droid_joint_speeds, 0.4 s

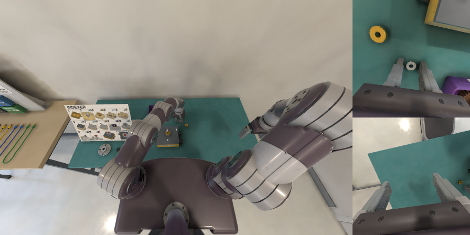R joints 45 -9 39 109 0 41 -45, 267 -393 305, 0 0 -100, 0 100 0, 94. L joints -23 82 14 41 0 44 25, 543 -21 13, 0 0 -100, -3 100 0, 36. Torso joints 870. Base. Head 0 57. Camera 13 -2 873, 54 0 -84, 0 -100 0

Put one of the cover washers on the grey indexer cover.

[0.00, 0.00, 0.00, 0.00, 0.00, 0.00, 0.00, 0.00, 0.00, 0.02, -0.01, -0.02, 0.00, 0.02, 0.00, 0.83, 0.000, 0.000, 0.000, 0.000, 0.00, 0.00]
